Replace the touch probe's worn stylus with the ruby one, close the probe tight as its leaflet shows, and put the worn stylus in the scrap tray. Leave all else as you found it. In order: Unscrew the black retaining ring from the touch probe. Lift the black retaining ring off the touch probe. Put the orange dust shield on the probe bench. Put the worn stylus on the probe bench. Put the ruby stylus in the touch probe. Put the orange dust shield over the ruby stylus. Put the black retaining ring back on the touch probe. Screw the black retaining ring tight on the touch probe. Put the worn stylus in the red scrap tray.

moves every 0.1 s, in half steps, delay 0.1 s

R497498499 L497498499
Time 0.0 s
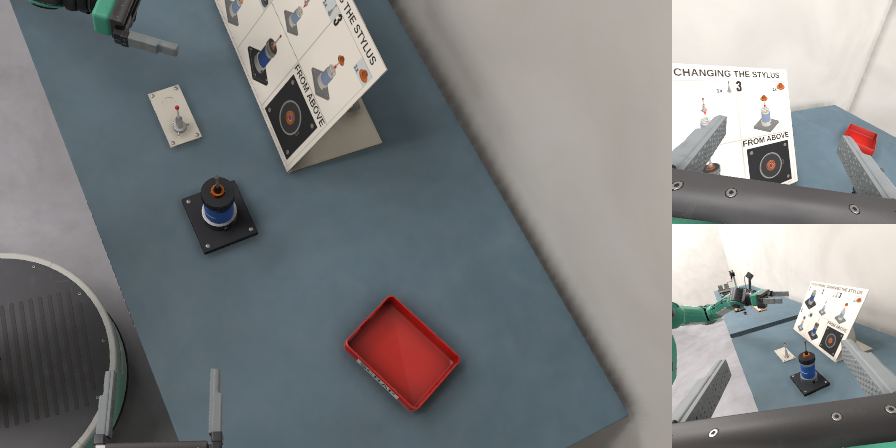C567 R470725294496507600600496504110e434806238 L466742433598507480480498402110e341767496

R497494499 L497494499
R497486499e501488502 L497486499e502488499
R497474499e499474503 L497472499e502476499
R497460499e498462501 L497460499e502462499
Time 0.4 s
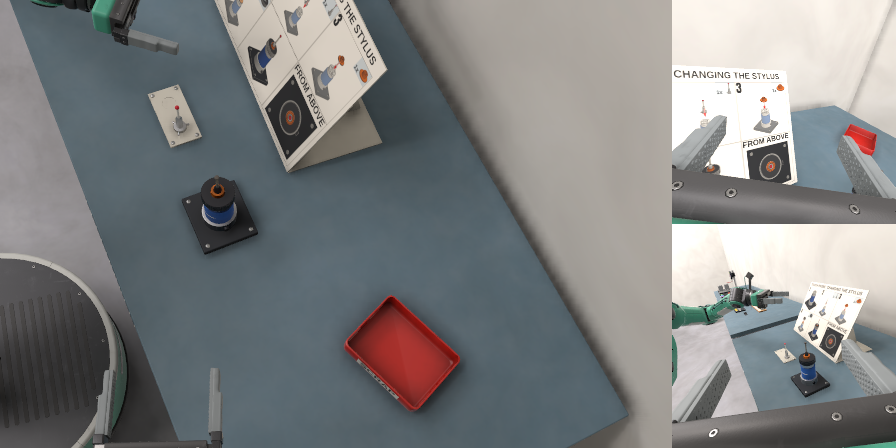C567 R470723294496507600600496504110e434805238 L466741433598508480480498402110e341766496

R497450499e504454498 L497450499e504456500
R498444501e507448497 L497444499e505452502
R498448501e506450498 L498446501e505454502
R497452499e503454501 L498452501e503456501
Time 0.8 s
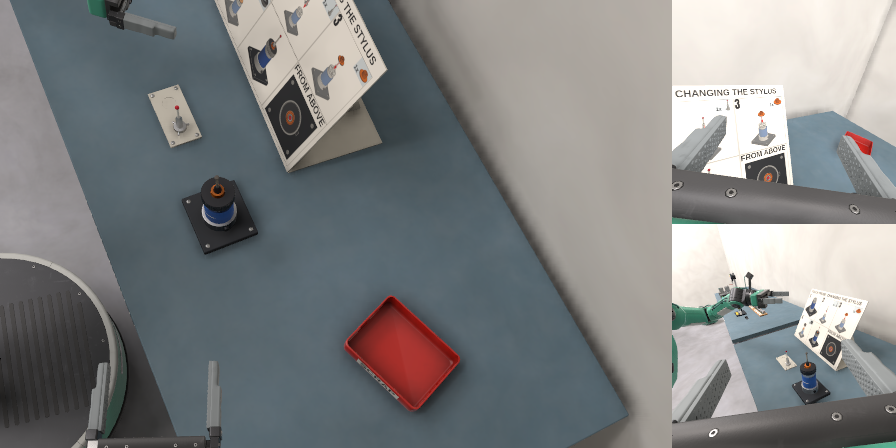C567 R470712294496507600600496504110e435795238 L466730433598507480480498402110e341757497

R497456499e501458502 L497456499e502458499
R497456499e501458502 L497456499e502458499
R497460499e498460501 L497458499e502460499
R497458499e498460501 L497458499e502460499
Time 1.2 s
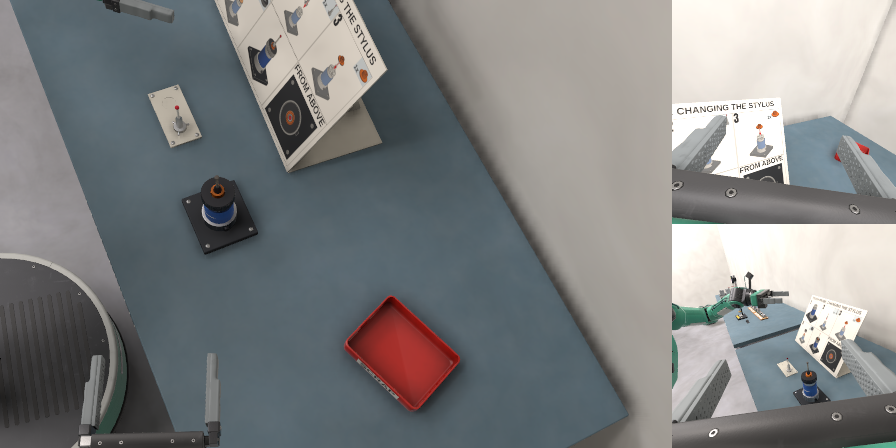C567 R470703294496507600600496504110e435786238 L466721433598507480480498402110e342748497

R497458499e499458503 L497458499e502460499
R497454499e501456502 L497456499e502458499
R497456499e501456502 L498454501e502458499
R497454499e500456500 L497454499e502458499
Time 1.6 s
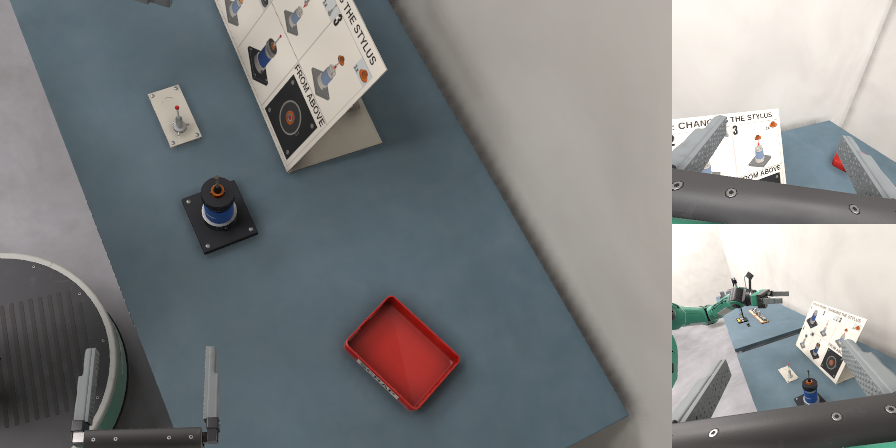C567 R470694294496507600600496504110e435777238 L466712433598507480480498402110e341739497

R497454499e500456500 L497454499e502458499
R497458499e499458503 L497458499e502460499
R497468499e493466505 L497468499e498466496
R497480499e493478505 L497480499e498478496
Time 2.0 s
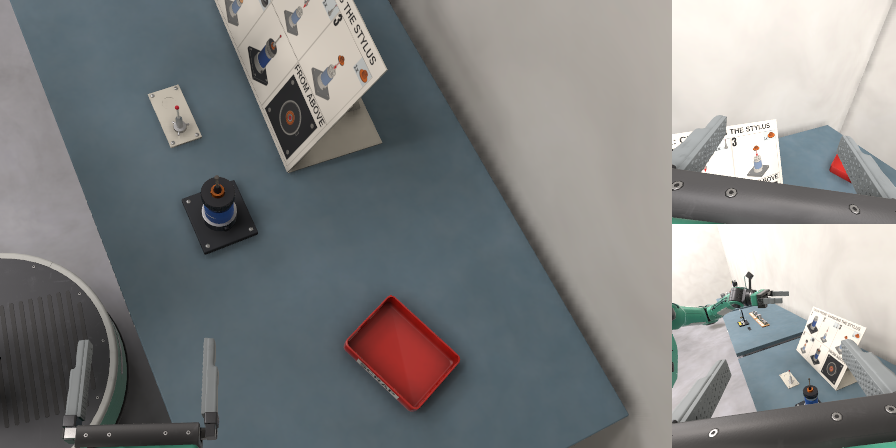C567 R470686294496507600600496504110e435768238 L466703433598507480480498402110e341730497

Re499492503
hold
R500498500
hold
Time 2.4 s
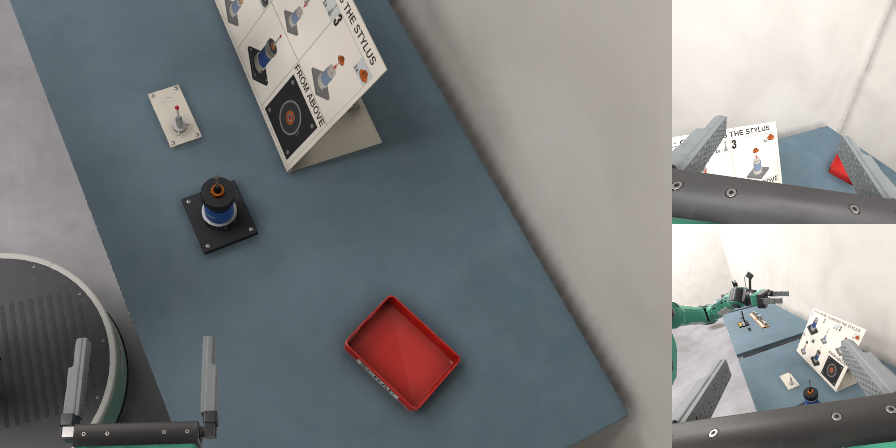C567 R470684294496507600600496504110e434765238 L466702433598507480480498402110e341727496

hold
R508518509493506503460 L502516484505500511471
R521542524485514506460 L507538466510500524500
R532570539479524511460 L514560446516500537500
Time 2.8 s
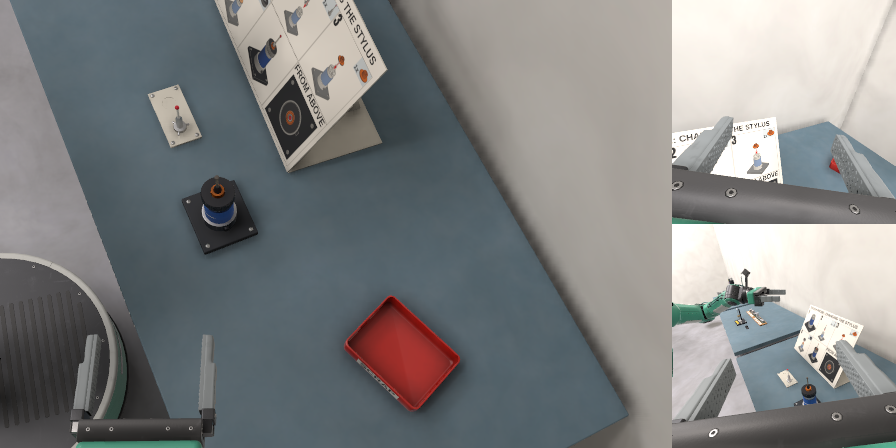C567 R472687296499510599600498501089e434765238 L467705431597513480480499402087e342727496

R535586546471530514468 L518576434518502547500
R531596552468532516500e466510482 L518582425520504552500
R523600555468534516500e470510487 L516582421521504554500
R514602557468534516500e474510489 L514580420521504554500
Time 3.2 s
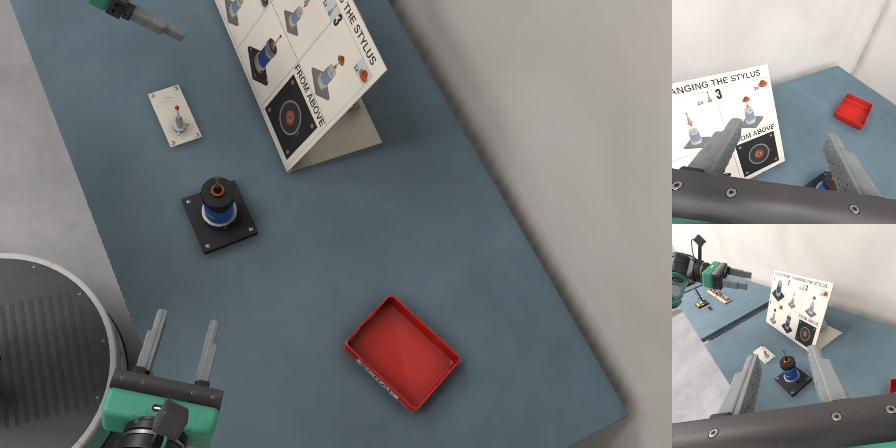C567 R479705306517531594598507480046e427768234 L471720417587546482477505403081e363730493

R505602557468534516500e481506491 L514580420519506555500
R497600555468534516500e491502499 L513578423520506557500
R493600555466534517500e502504510 L511578424518508558500
R491598556466532517500e514506522 L511576424517508556500
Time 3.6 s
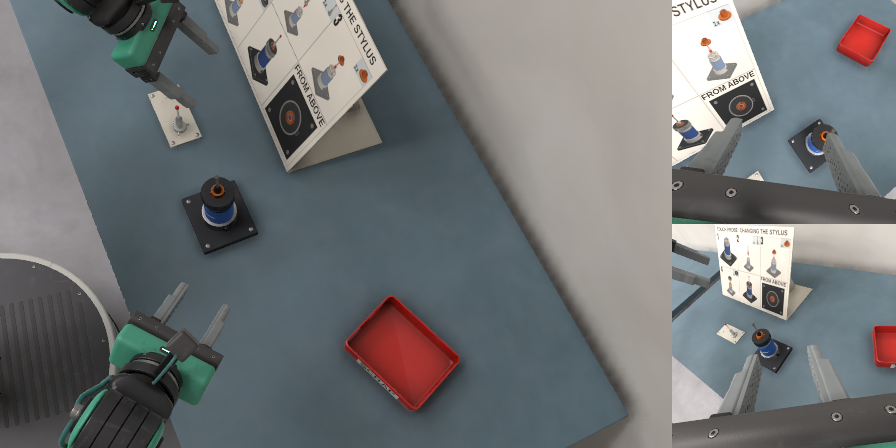C567 R481727318533554578589510455046e422770233 L474738400561579488470508405081e392732481

R489596557468532516500e523510538 L510578426516508554500
R489596557468534516500e526516552 L509580429515508555500e590476425
R490594554468532516500e530514561 L505582435515508555500e581454435
R491586551469530515500e541494541 L504582453512508549500e562464441
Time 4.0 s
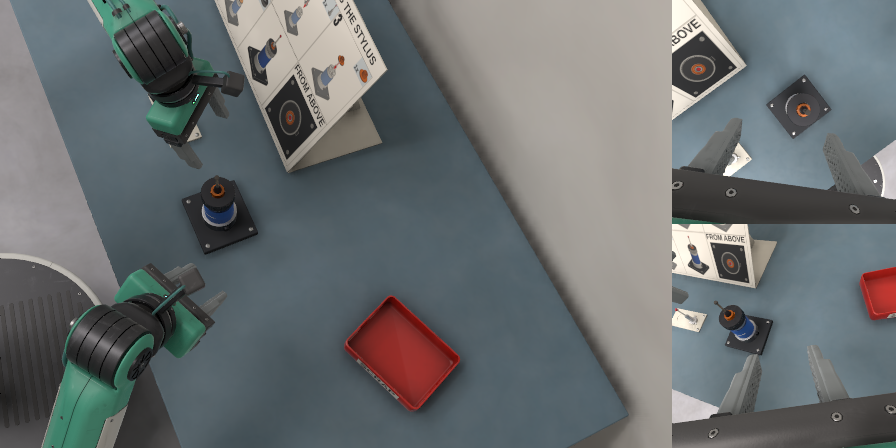C567 R480748330541574553574507433046e426772240 L477755385524597495461505408081e413730464

R493576544472526512500e555472518 L499580468508508540500e545478453
R497554529480518509500e554466503 L497562484503504523500e521490474
R498534516487512505500e539472499 L498538494
R495514509e522484500 L496518502500500500500
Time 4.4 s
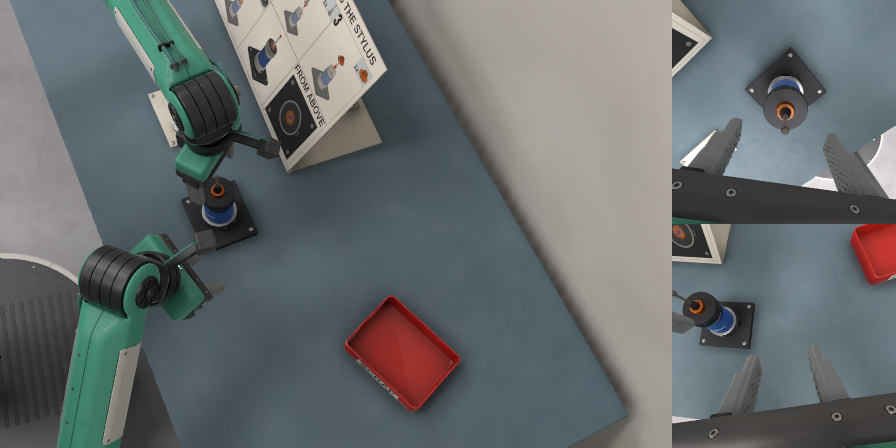C567 R480763338541585533561500421046e435768246 L477770378500600500457500410081e423724455

R495502504e508494499
hold
hold
hold
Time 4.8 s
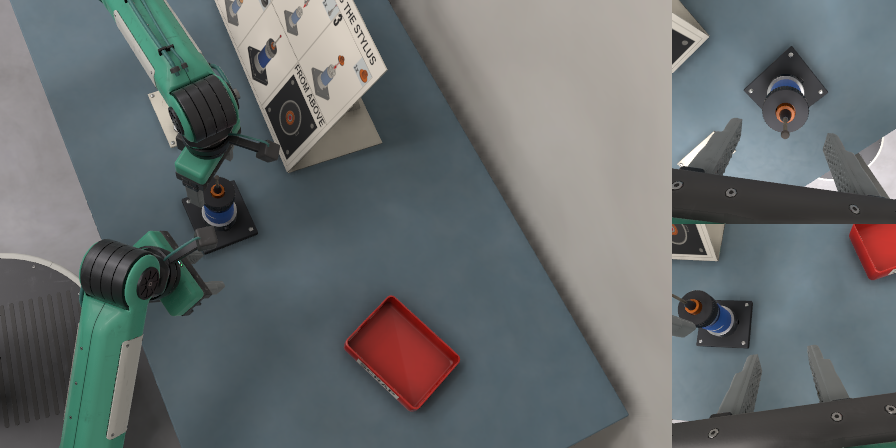C567 R480764338542585531560500420046e438766245 L477772379500600500457501410081e423725455

hold
R496496502 L496496502
hold
hold
hold
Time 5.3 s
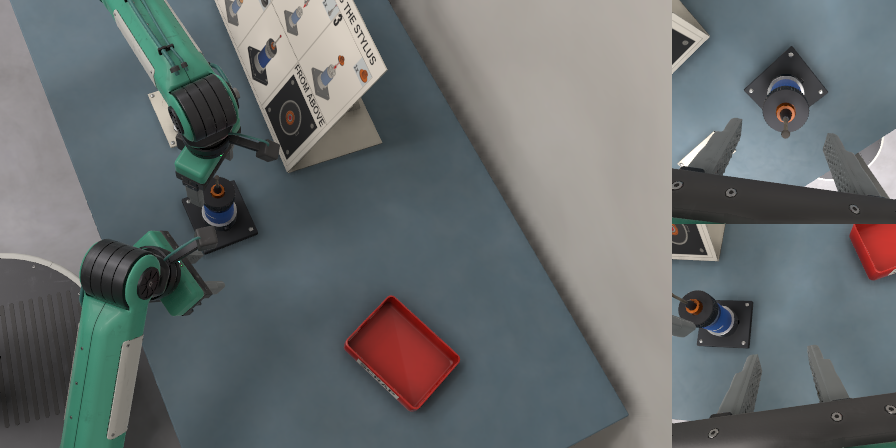C567 R479763338541585531560500420046e438766245 L477771379500600500457500410081e423725455

L503518497500506500500
L508540494500512500500
R497498499 L508554494500512500500
L503552497500508500500
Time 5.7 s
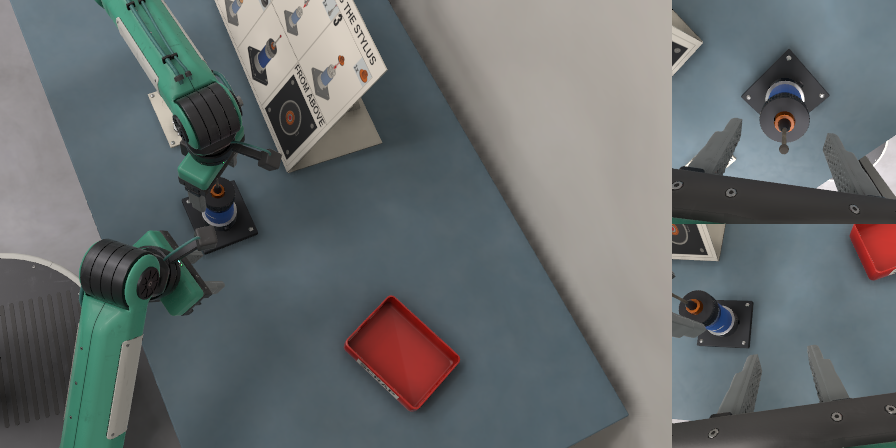C567 R479763338541585531560500420046e438766245 L478777378500600500452500412081e423727454

L499540498
L498524501
L498514501
L496508502500500500465
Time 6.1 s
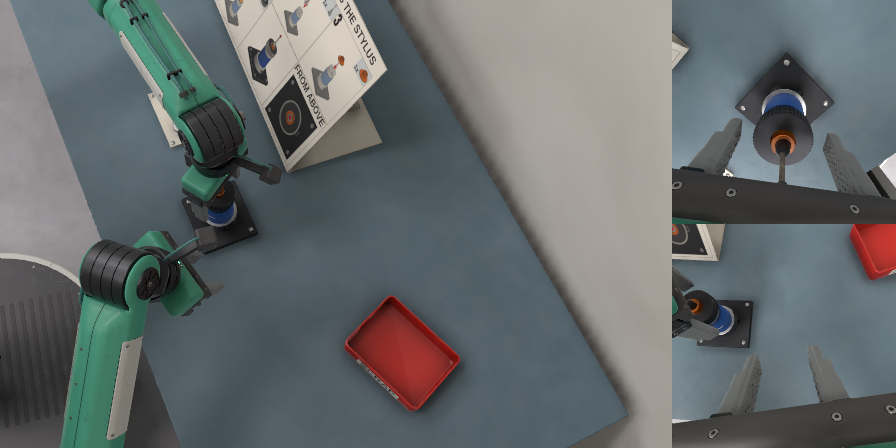C567 R479763338541585531560500420046e438766245 L479785378500600500450500413081e422730452

L498504501
L498502501
hold
hold
hold
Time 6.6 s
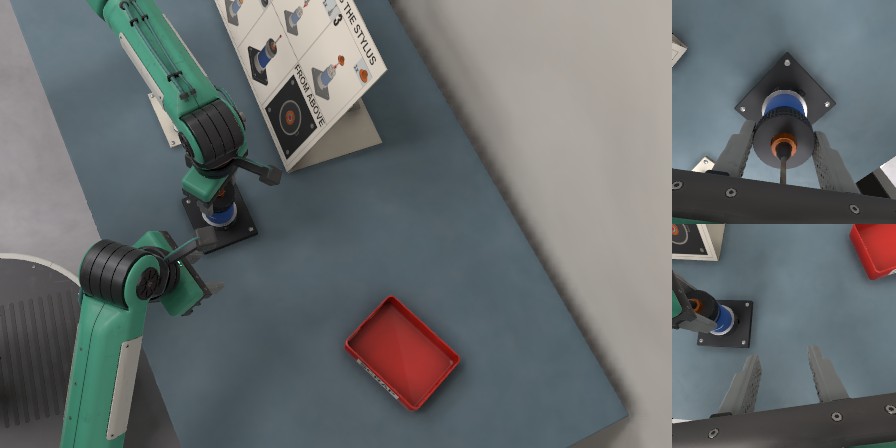C567 R479763338541585531560500420046e438766245 L479786378500600500450500414055e422731452

hold
L497500499499454498500
L497500499499408498500
L496500500499384498500
L497500499499382498500
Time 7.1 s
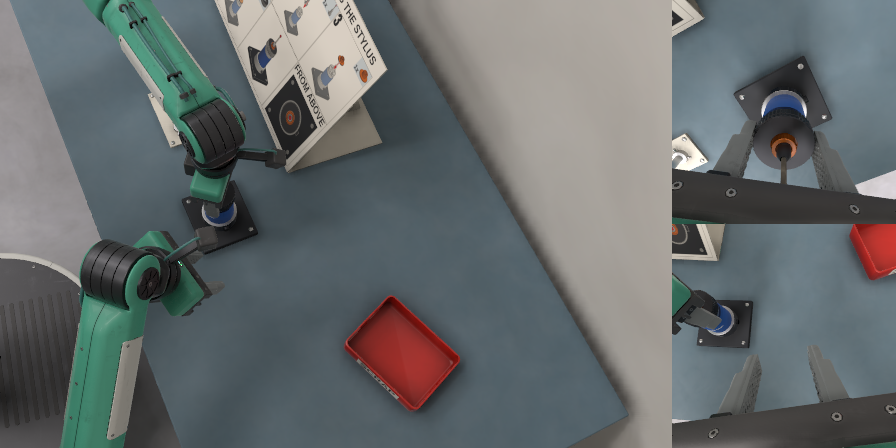C567 R480764338541586531560500420046e438766245 L479786378500600500489500401054e421733452

L497500499500382500500
L497500499499382498500
L497500499499384498500
L497500499499384498500
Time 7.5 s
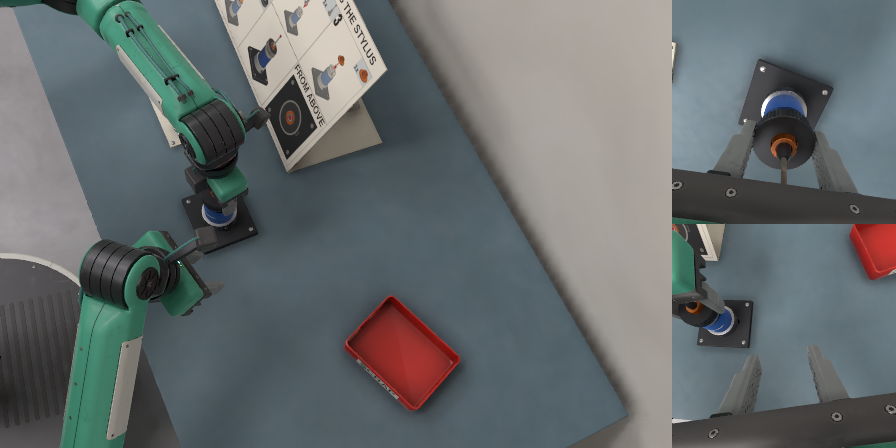C567 R479763338541585531560500420046e438766245 L479786378500600500567500426054e419740449

L497500499499384498500
L497500499499382498500e488530483
L497500499498382496500e494514492
L497500499498382496500e498500501
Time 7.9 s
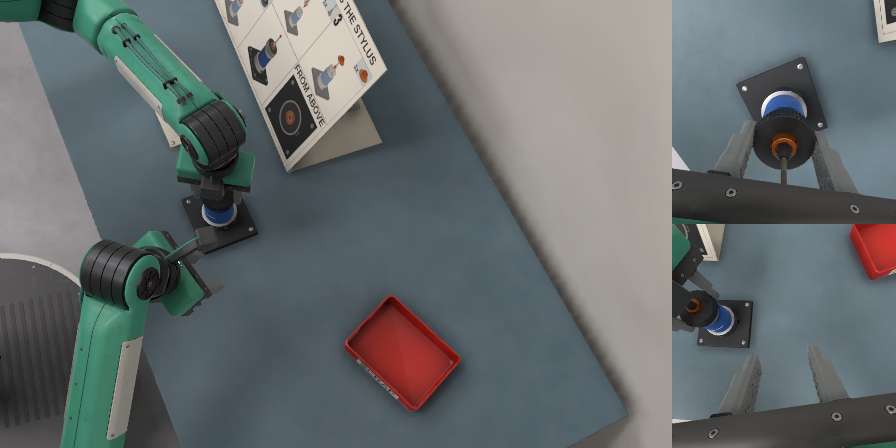C567 R479763338541585531560500420046e438766245 L479786378499600500600501500054e417747445

L497500499498384496500e498502501
L497500499498384496500e499504498
L497500499499384498500e498506496
L497500499501384497500e500498500
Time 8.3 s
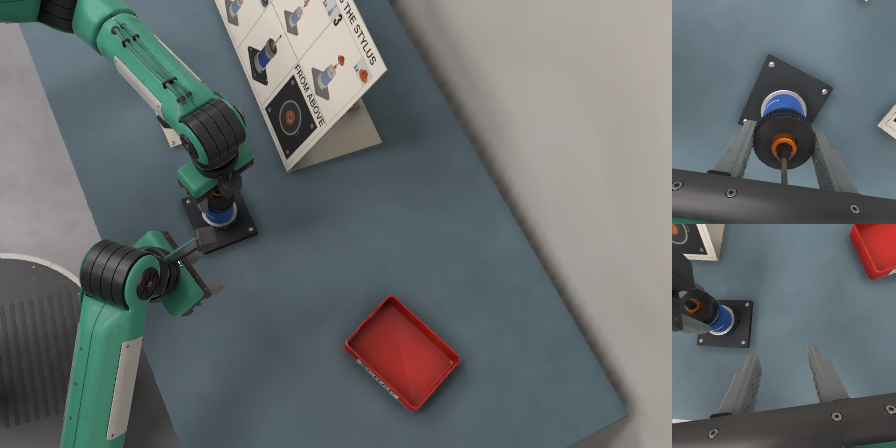C567 R479763338541585531560500420046e438766245 L478786378499600500567501574054e416747445

L498500501501384497500e500500500
L498500501501384497500e501498502
L498500501501384497500e498504496
L498500501499384498500e499502498
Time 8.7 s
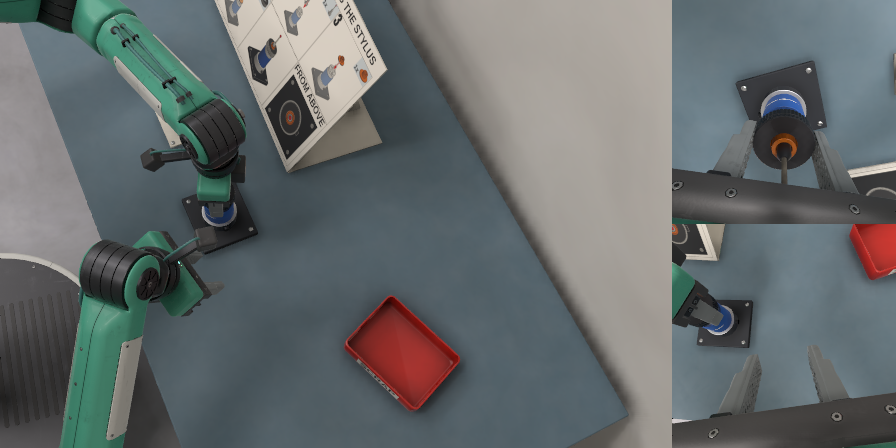C567 R479763338541585531560500420046e438766245 L478786378499600500490500599054e416747445

L498500501499384498500e502498499
L498500501499384498500e502500499
L498500501499384498500e501498502
L498500501499384498500e498506496
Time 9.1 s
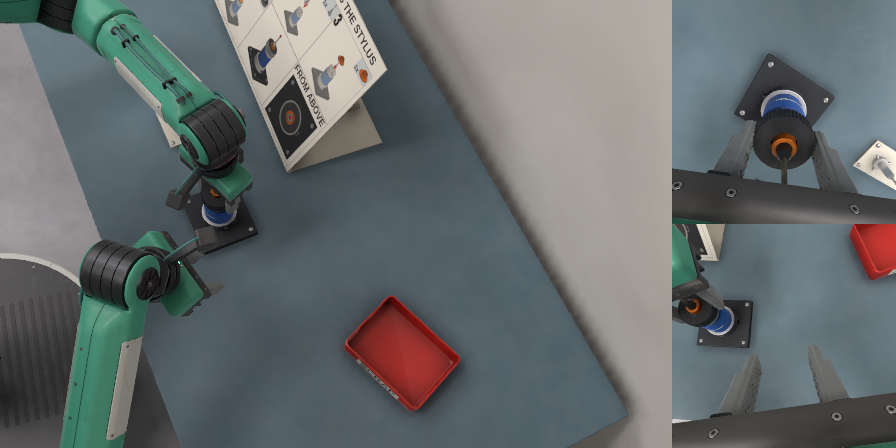C567 R479763338541585531560500420046e438766245 L478786378499600500419499559054e416747445

L498500501500384496500
L498500501500390496500
L498500501499430498500
L498500501499472498500
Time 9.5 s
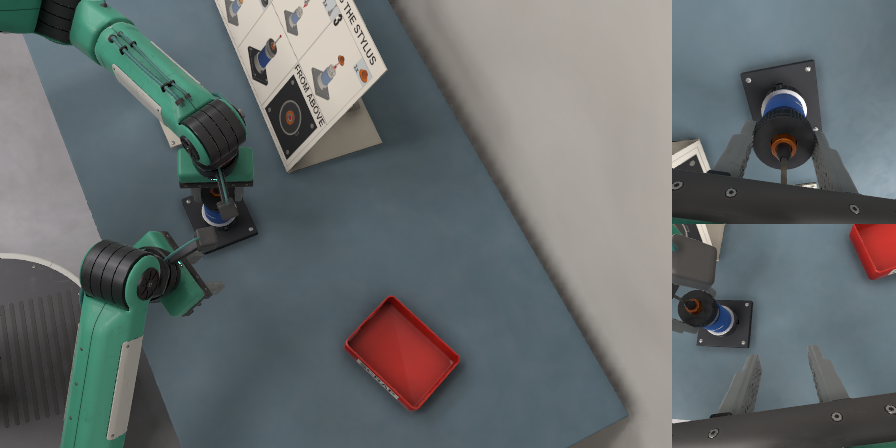C567 R480763338541585531560500420046e438766245 L479786378499600500401499484054e415751442

hold
hold
L498500501499512498511
L498500501499530498500e505486511
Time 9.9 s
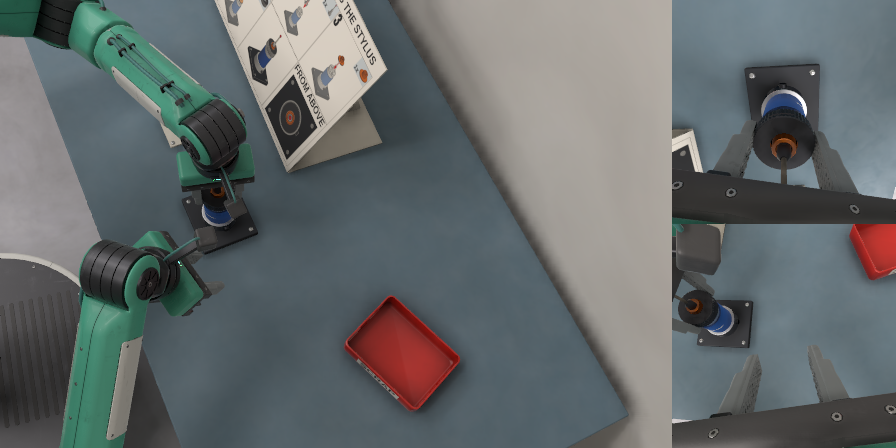C567 R479763338541585531560500420046e438766245 L478786378499600500402499480054e414753441

L498498501499566498500
L498496501500596500500
L496498502500612500500
L498498501500616500500e516458523
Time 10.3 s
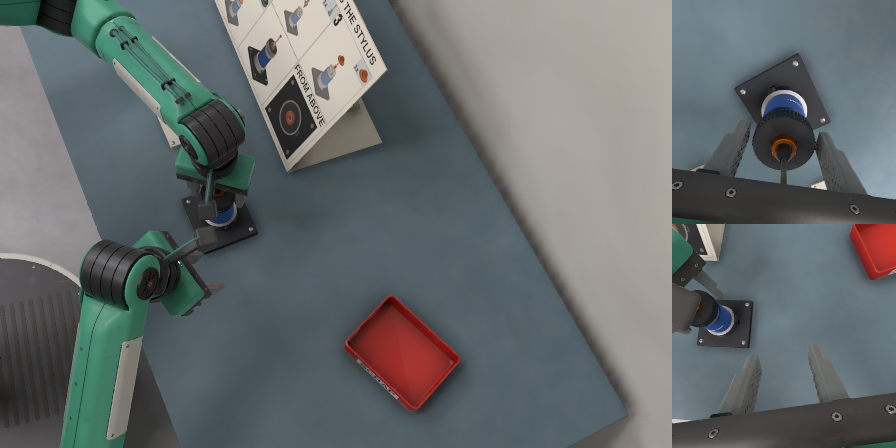C567 R479763338541585531560500420046e438766245 L479786378500600500405500531065e416749445

L498496501500616500500
L498496501501616502500
L496498500501616502500
L498498501500616500500
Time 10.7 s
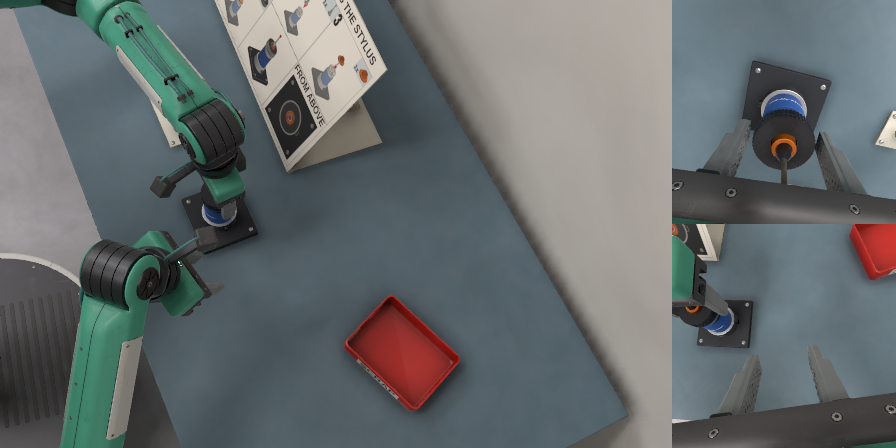C567 R479763338541585531560500420046e438766245 L479786378500600500460500592065e419741449

L498498501500616500500e514464512
L498498501501616502500
L498498501501616502500
L498498501500616500500
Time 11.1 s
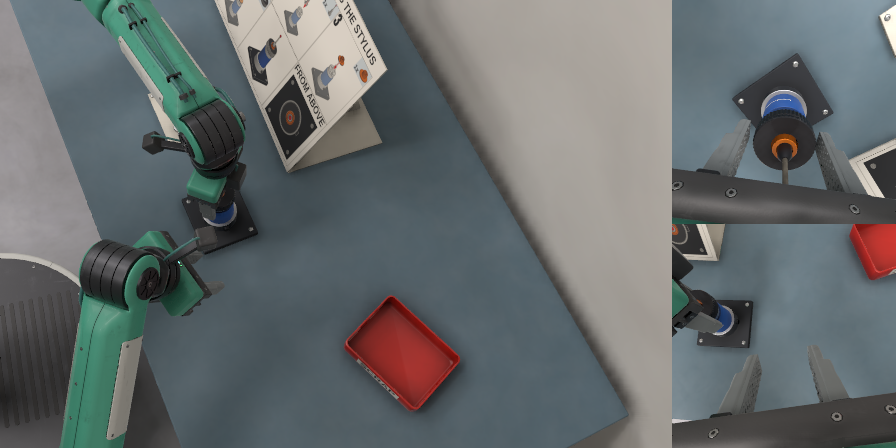C567 R479763338541585531560500420046e438766245 L479786378500600500542500591065e421734452

L498498501500614500500
L496498502500616500500e511466506
L497498499500616500500
L498498501502616499500
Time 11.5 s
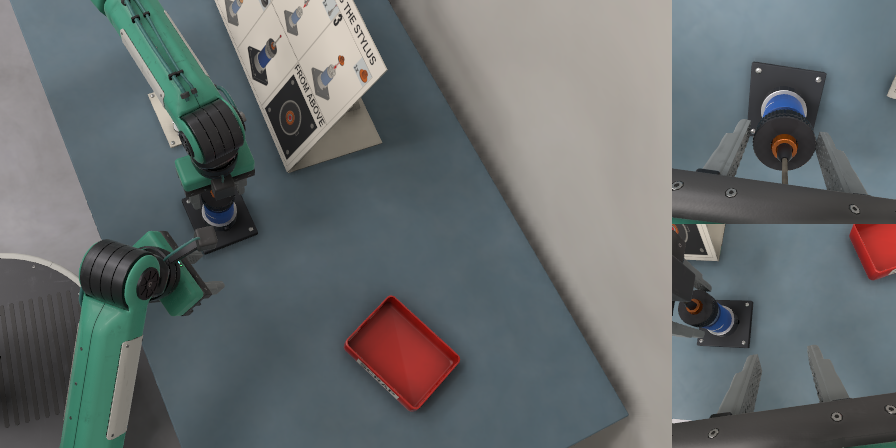C567 R479763338541585531560500420046e438766245 L478786378500600500595500530065e423728453

L497498499503616501500
L497498499501616502500
L498496501500616500500
L496498502500616500500e506476504
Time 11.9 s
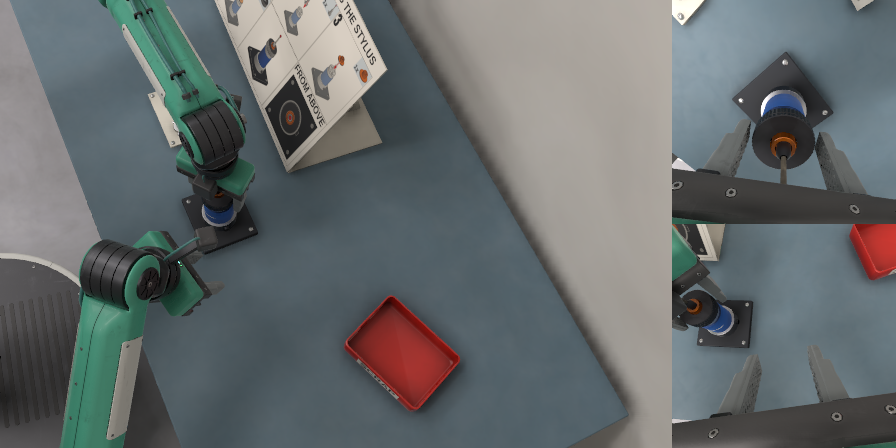C567 R479763338541585531560500420046e438766245 L479786378500600500586500449065e425723454

L498498501500616500500
L498498501501614502500
L498498501501614502500
L498498501500612500500e506478499
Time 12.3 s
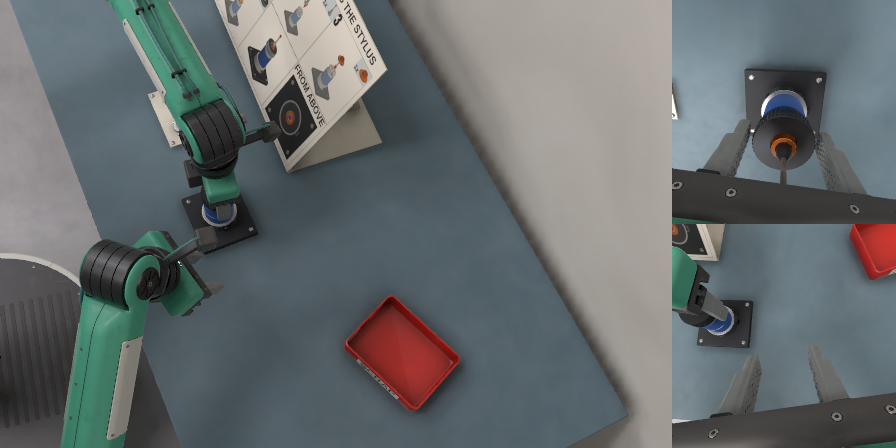C567 R479763338541585531560500420046e438766245 L479786378500600500520500402065e426718454

L497498499500598500500
L496498502500576500481
L496498502500550500500
hold
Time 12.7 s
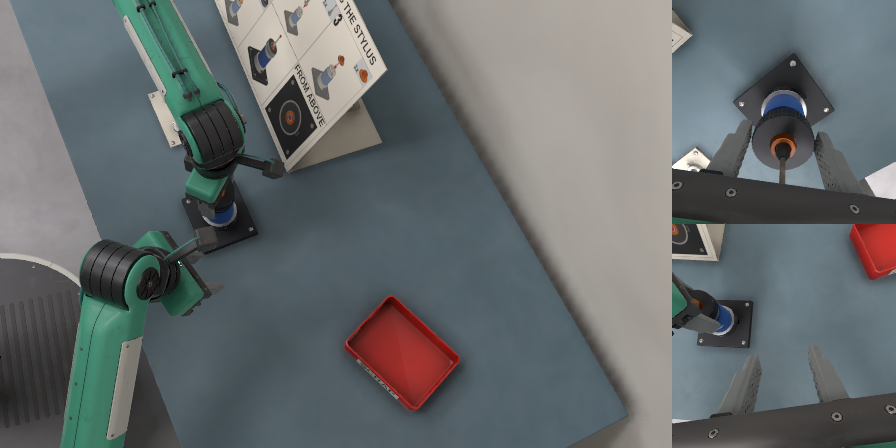C567 R479763338541585531560500420046e438766245 L479786378500600500458500409055e427714454

L497498499500466500500
L497498499499414498500
L497498499499388498500
L497498499499384498500e497516497
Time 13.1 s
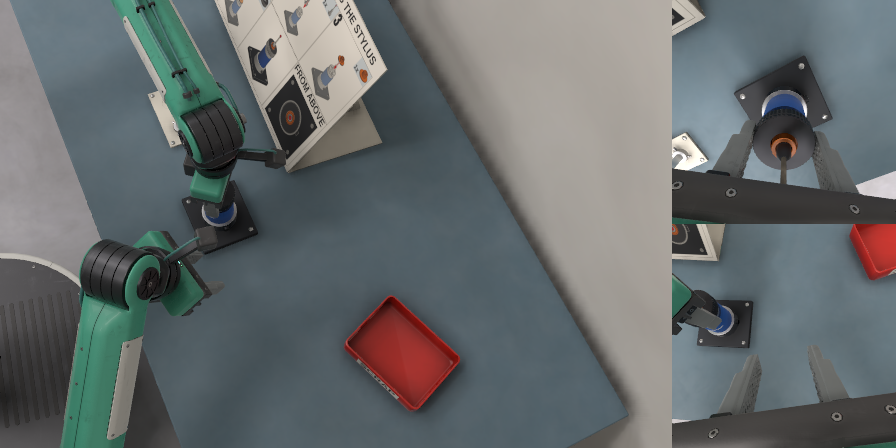C567 R479763338541585531560500420046e438766245 L479786378500600500490500401055e426716454

L497498499499384498500
L498498501497384499500
L498498501497384499500
L498498501497384499500e495520498
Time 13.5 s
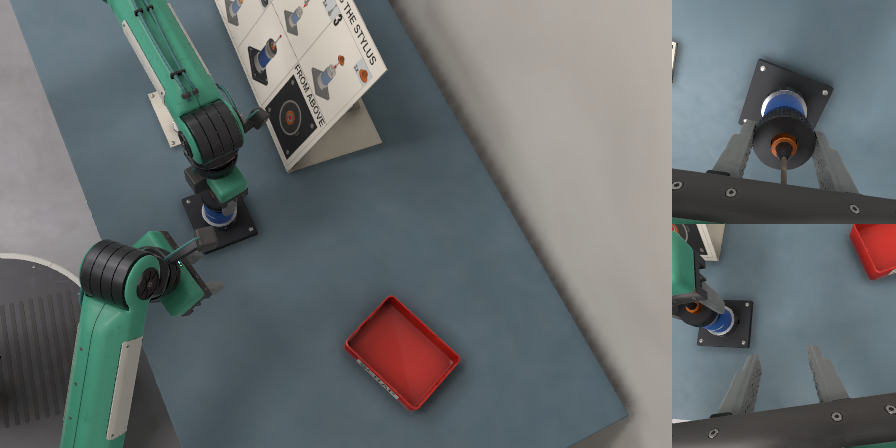C567 R479763338541585531560500420046e438766245 L479786378500600500567500426055e425720454

L498498501499384498500
L498498501499384498500
L497498499499384498500
L497498499499384498500
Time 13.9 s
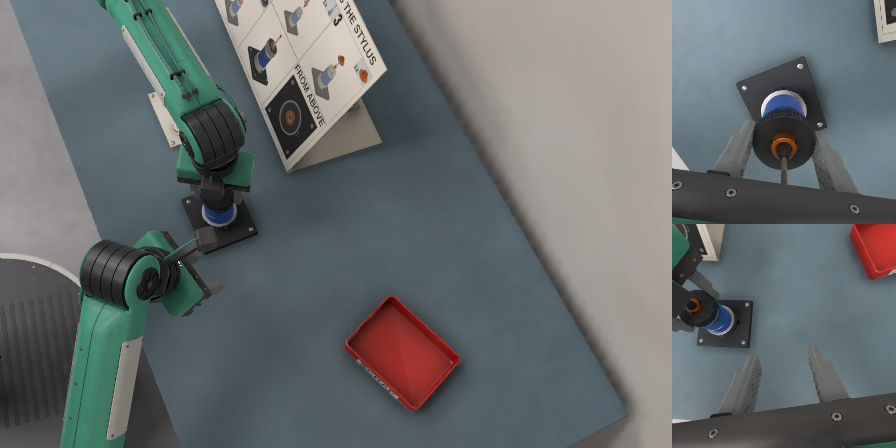C567 R479763338541585531560500420046e438766245 L479786378500600500600500500054e424724453

L497498499499384498500e492524497
L497498499499384498500
L497498499499384498500
L497498499499384498500
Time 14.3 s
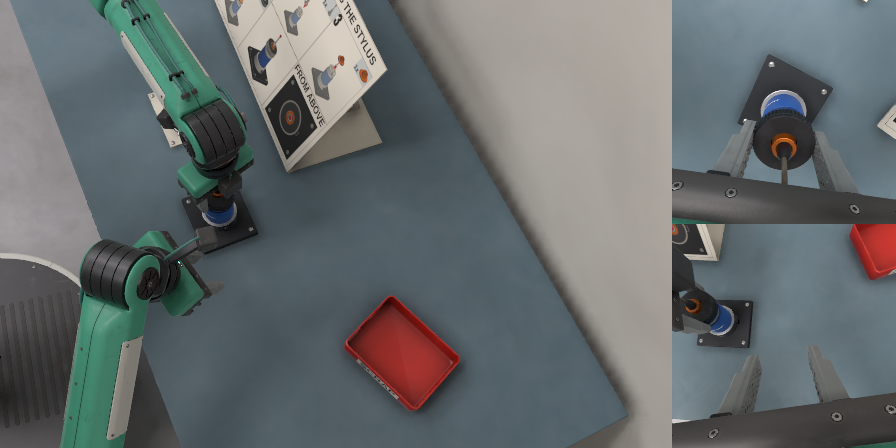C567 R479763338541585531560500420046e438766245 L479786378499600500567500574054e423730452

L498498501499384498500
L498498501499384498500e492526491
L497498499499384498500
L497498499499384498500
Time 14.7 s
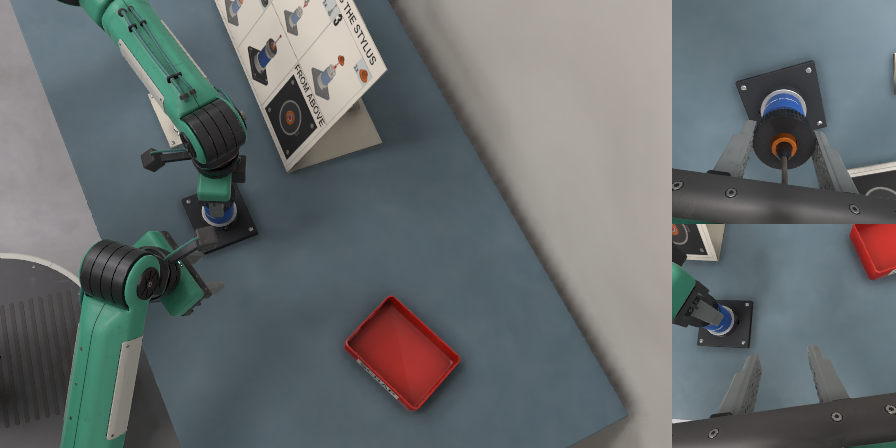C567 R479763338541585531560500420046e438766245 L479786378499600500490500599054e420736451

L497498499499384498500
L497498499499384498500e489532485
L497498499499384498500
L497498499499384498500
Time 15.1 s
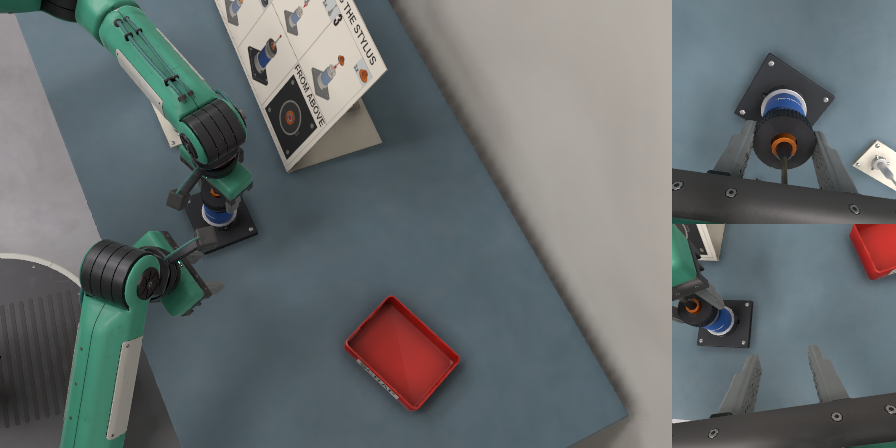C567 R479763338541585531560500420046e438766245 L479786378499600500419499559054e418743448

L497498499498384496500
L497498499498392496500
L497498499499432498500e492520486
L497498499499474498500
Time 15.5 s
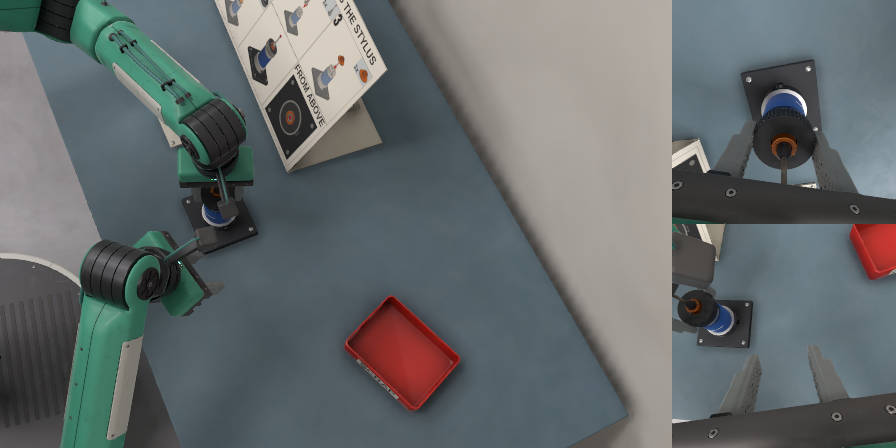C567 R479763338541585531560500420046e438766245 L478786378499600500401499484054e415751443

hold
hold
L497498499499512498511
L497498499499528498500
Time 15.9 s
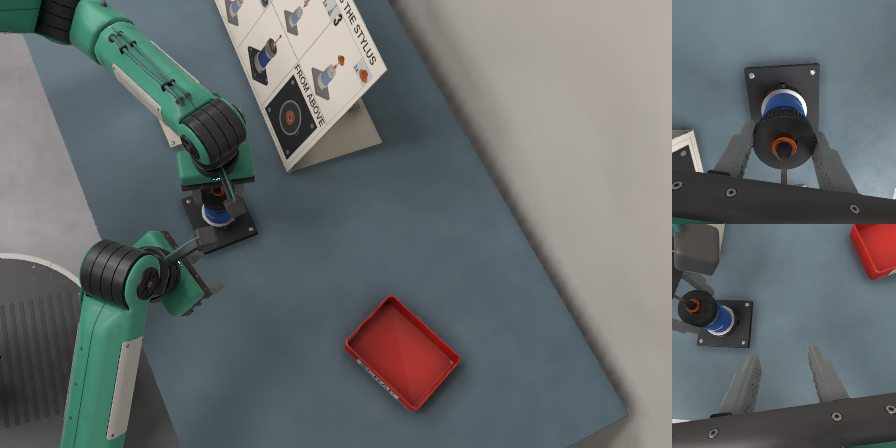C567 R479763338541585531560500420046e438766245 L478786378499600500402499480054e415751442

L498498501501564497500
L499498503502596499500
L499498503500612500500e516458523
L498498501501616502500
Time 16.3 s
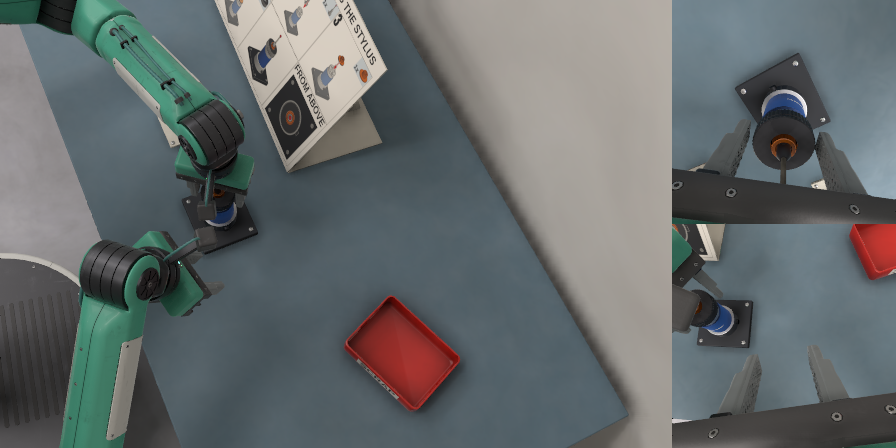C567 R479763338541585531560500420046e438766245 L478786378500600500405500532065e416748445

L498498501501616502500
L498498501501616502500
L496498502500616500500
L496498500500616500500e513464514
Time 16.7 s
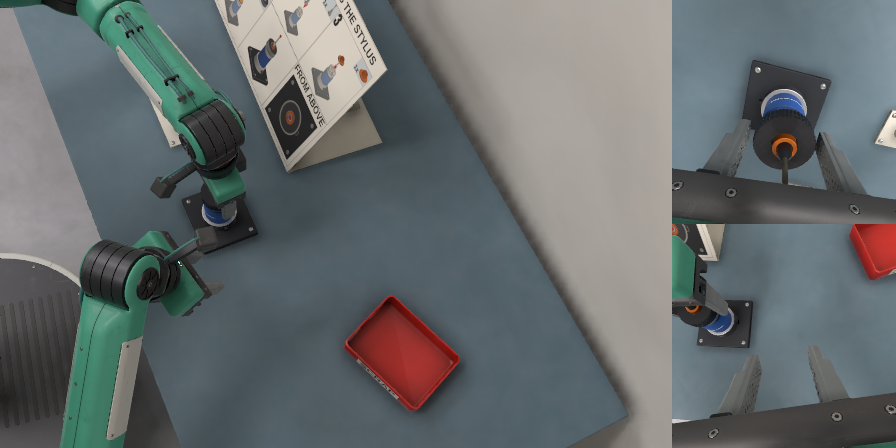C567 R479763338541585531560500420046e438766245 L479786378500600501460500592065e419740449

L498498501501616502500
L498498501501614502500
L498498501501614502500
L498498501501616502500
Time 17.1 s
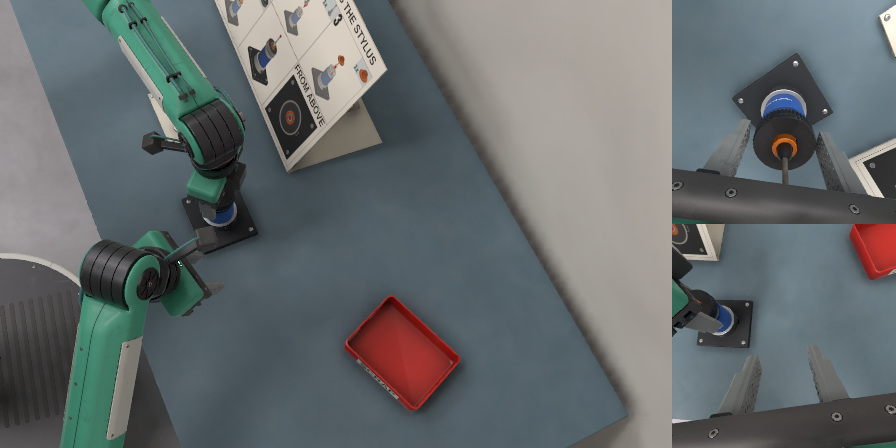C567 R479763338541585531560500420046e438766245 L478786378500600500541500591065e421733452

L498498501501616502500e511468506
L496498502500616500500
L498496501500616500500
L497498499500616500500
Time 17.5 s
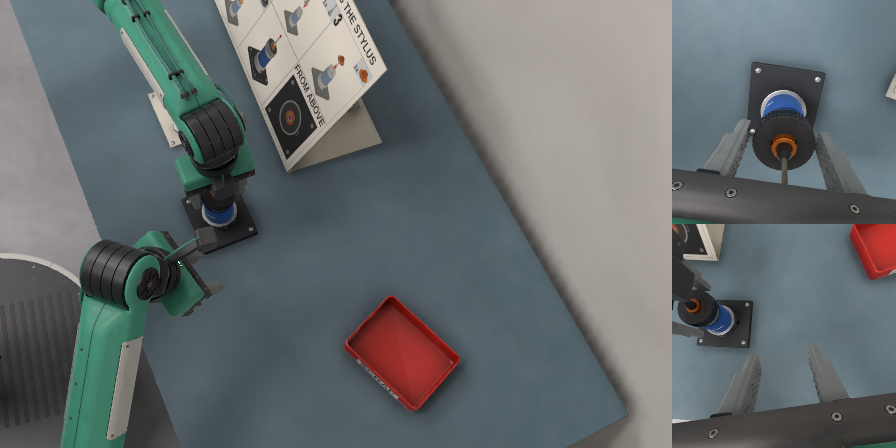C567 R479763338541585531560500420046e438766245 L479786378500600500595500530065e423727453

L497498499501616502500
L498498501501616502500e509472501
L498498501500616500500
L498498501500616500500
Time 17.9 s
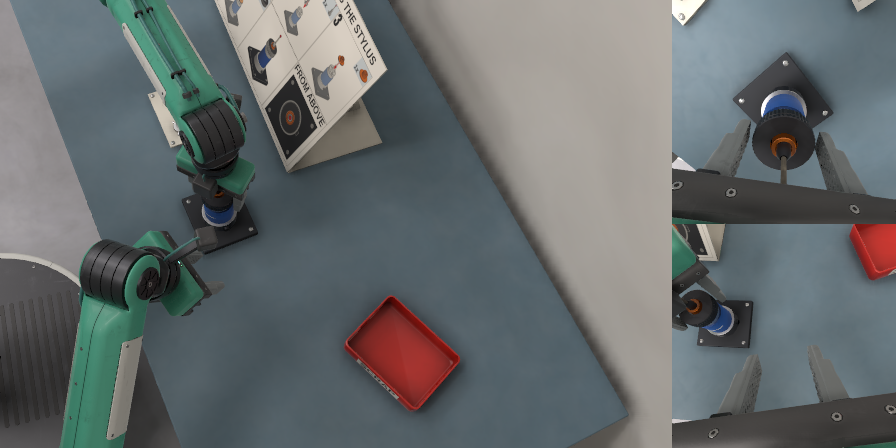C567 R479763338541585531560500420046e438766245 L479786378500600500586500449065e425722454

L496498502500616500500
L498496501500616500500
L497498499500616500500e508476499
L497498499500612500500
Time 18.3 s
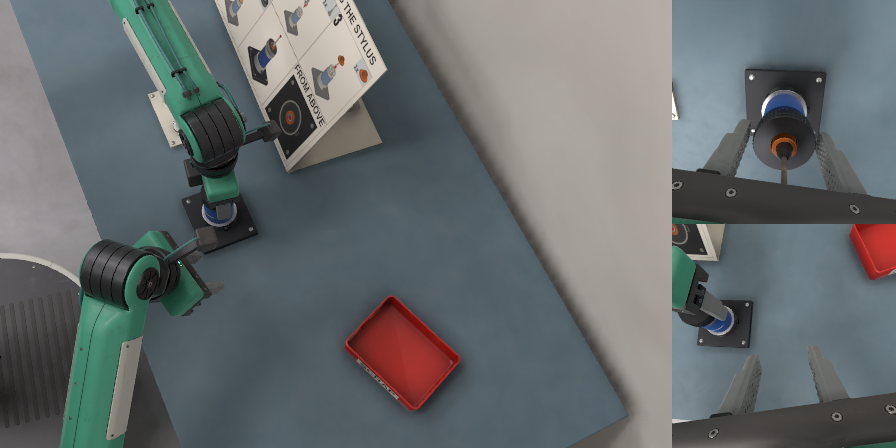C567 R479763338541585531560500420046e438766245 L479786378500600500520500402065e426718454

L498498501500596500500
L498498501500576500481
L496498502500550500500
hold
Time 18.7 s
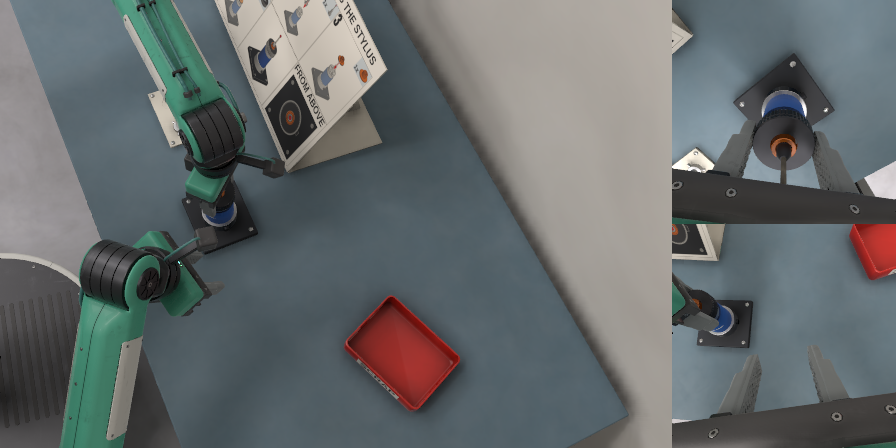C567 R479763338541585531560500420046e438766245 L479786378500600500457500410055e427714454

L496498502500466500500
L496498502500414500500
L496498502500388500500e498514496
L497498499499384498500
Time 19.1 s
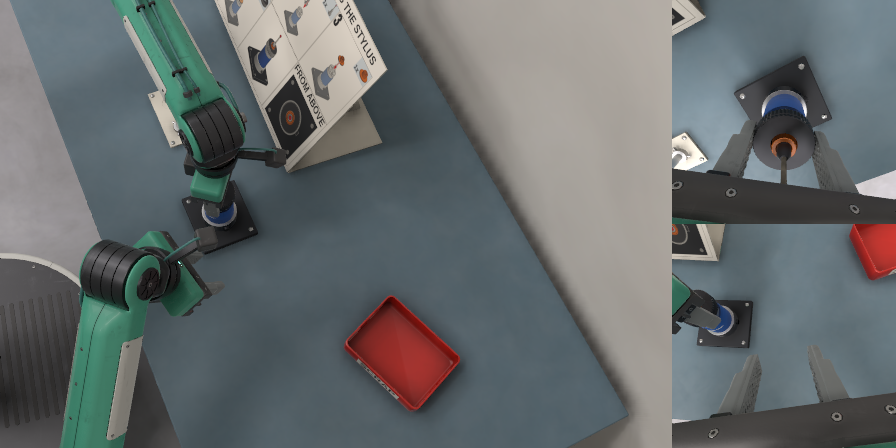C567 R479763338541585531560500420046e438766245 L479786378500600500490500401054e426716454

L498498501499384498500
L498498501499384498500
L498498501500384500500
L498498501500384500500e497518497
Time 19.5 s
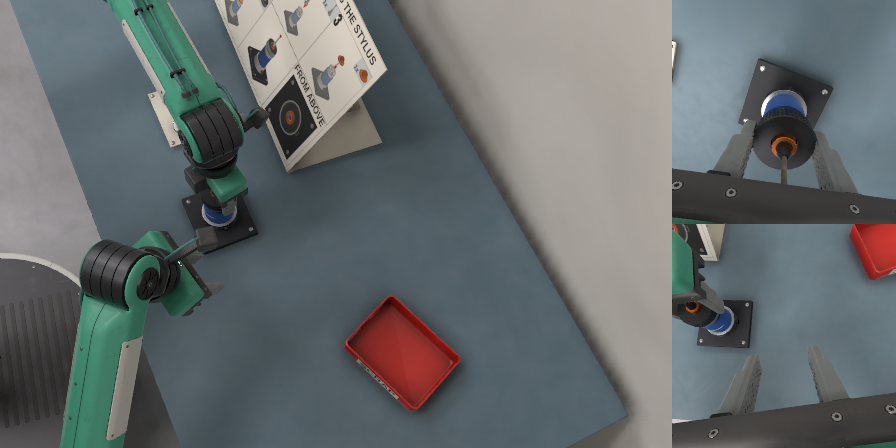C567 R479763338541585531560500420046e438766245 L479785378500600500567500426054e425719454

L498498501499384498500
L498498501499384498500
L498498501499384498500
L498498501499384498500e492522497
